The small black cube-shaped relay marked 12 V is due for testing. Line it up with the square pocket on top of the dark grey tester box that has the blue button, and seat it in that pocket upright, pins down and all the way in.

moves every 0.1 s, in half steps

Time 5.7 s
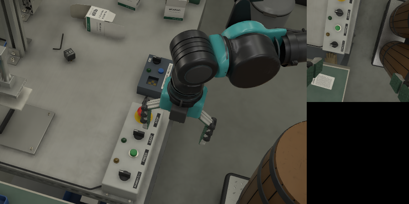C555 R530704372500600500596500473116

R502498499500500500460
R496500508503496501460
R488504522506490501460
R475512543506488501500
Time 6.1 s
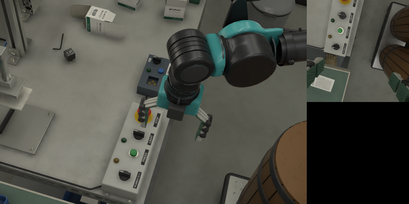C555 R528705375499600502598501478108

R463520563508486502460
R453524574508482502460
R450526581511482502461
R450528584511482502500
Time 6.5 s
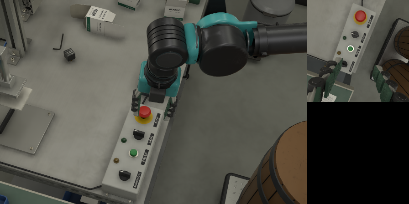C555 R518711392498600509600503491052

R450528581511480502500
R449528582512478504500
R449528582512478504500
R449528582514478503500
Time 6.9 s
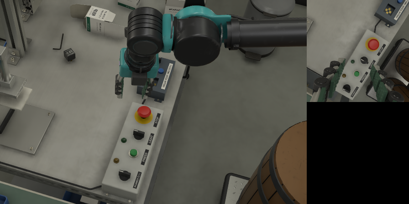C555 R506718411494599516600505508050

R447528580514476503500
R447528580514476503500
R447530580512478504500
R447532580512478504500
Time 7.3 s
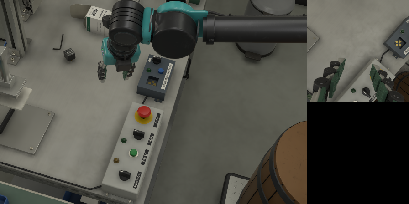C555 R494725429489597523597505526050

R449532582512478504500
R450534581512478504500
R449534579512478504500
R448536577512478504500
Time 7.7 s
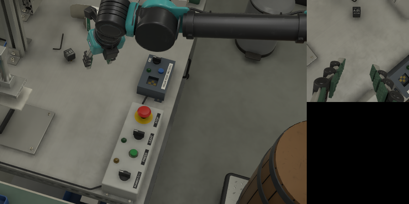C555 R482734448483594529591503542050

R450538576511480502500
R451540578511482502500
R449542575509484503500
R452546572509484503500
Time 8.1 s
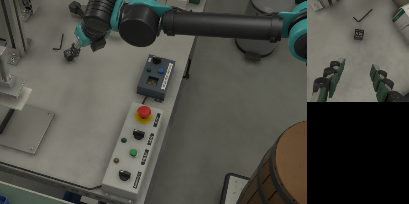C555 R471744465478592533584501554050

R456550567508486502500
R464548558507492503500
R473544542
R482534527
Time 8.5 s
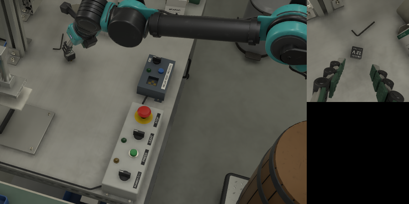C555 R464755477476591535581500558050

R488522515
R496512505
hold
R502498499
hold
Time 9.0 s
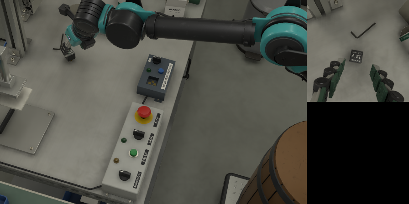C555 R462757478475590535581500558050

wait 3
R502492496
hold
hold
R500498500
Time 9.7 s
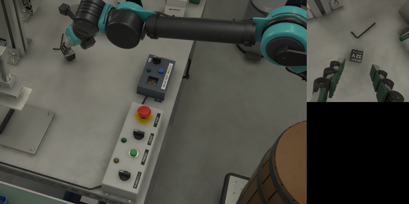C555 R462757478475590535581500558050

R494504502
R489512505
R487524509
R487532513
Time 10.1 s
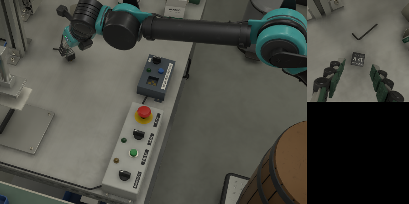C555 R460760479475590535581500558050

R490534514
R493530512
R496520508
R496510505
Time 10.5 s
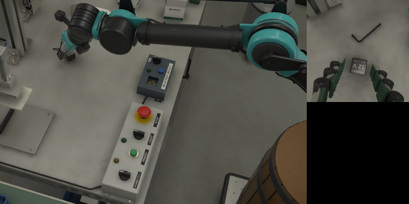C555 R458767482475590535581500558050

hold
hold
R502496499500500500460
R502498499500500500460
R502498499500500500460
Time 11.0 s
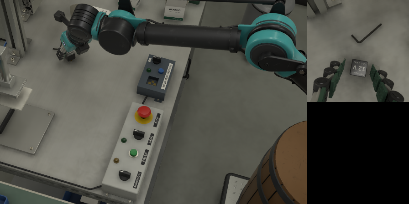C555 R458768483475590535581500558050

hold
hold
R502496499500500500460
R502496499500500500470
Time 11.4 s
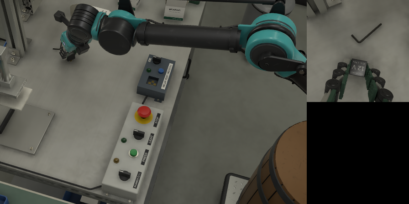C555 R458768483475590535581500558027

hold
hold
hold
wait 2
R507484493
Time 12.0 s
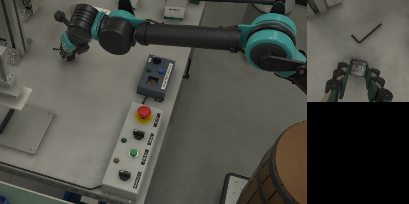C555 R458768483475590535581500558026

R516472487500498500500
R533458481500492500500
R552448473500486500500
R573446466500480500500
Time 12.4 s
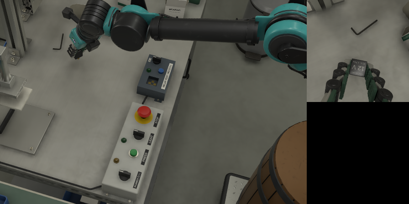C555 R466759478473590533576500564026

R587452464500476500500
R596460463499474498500
R598468464499474498500
R599474465499472498500
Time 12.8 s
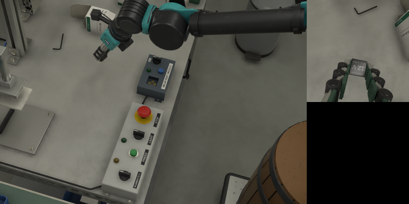C555 R487751470466590527562500579026

R604480465499470498500
R606486464499470498500
R605490467499472498500
R600498470499474498500
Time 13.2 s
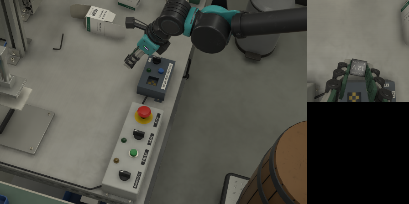C555 R510749462461590519543500590026

R594506472499474498500
R578514477499478498500
R558520483499482498500
R534522490499488498500
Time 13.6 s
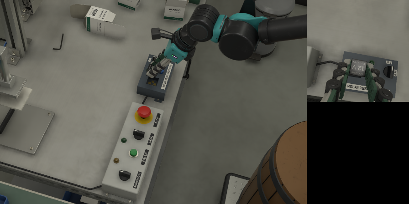C555 R526753458459590512528500596026

R516516495
R506508498
hold
hold
hold
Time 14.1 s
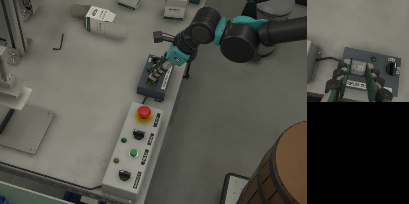C555 R527755458459591511528500596026

R502498499
R502502499
R499506498
R499508498
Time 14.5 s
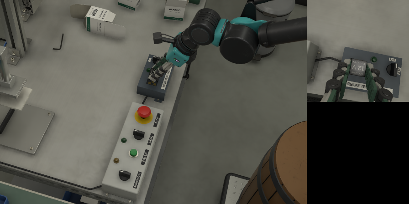C555 R526757458459591511528500596026

R501508497
R502506499
R502506499
R502506499
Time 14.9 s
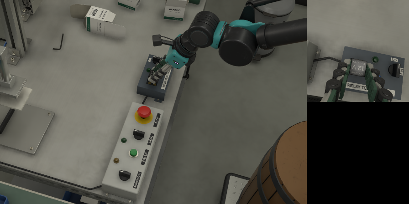C555 R526759458459591511528500596026

R502506499
R502506499
R502508499
R502508499
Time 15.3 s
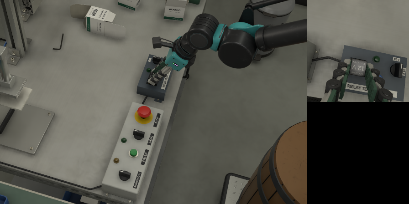C555 R526761458459591511528500596026

R501506497
R501506497
R502498499
hold
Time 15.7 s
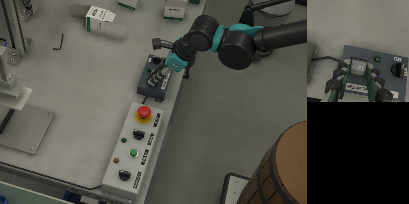C555 R526762457459591511528500596026

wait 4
R502498499500500500514
hold
hold
hold
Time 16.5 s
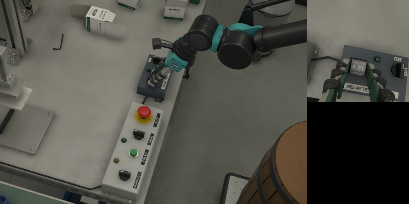C555 R526762458459591511528500596036

hold
hold
hold
R503490498
R509480496503498501511
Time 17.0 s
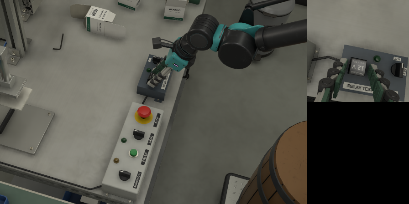C555 R527761457459591511527500596041

R518460495
R526440492500500500500
R532428491
R534420490
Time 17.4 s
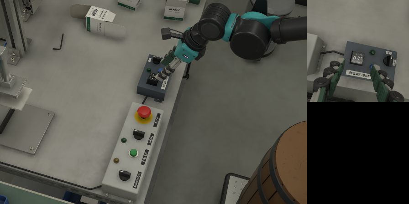C555 R533748456460591512527500596052

R529432490
R521454491
R511474495
hold
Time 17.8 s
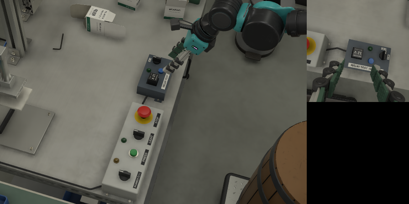C555 R536739455459591512527500596052

hold
hold
hold
hold
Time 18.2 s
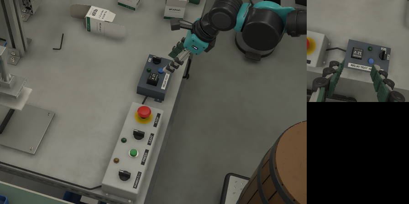C555 R536739455459591512527500596052

hold
hold
hold
hold
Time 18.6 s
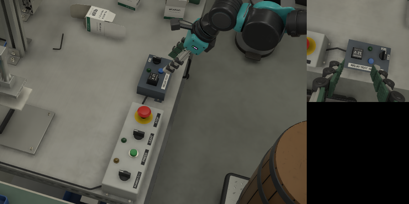C555 R536739455459591512527500596052

done
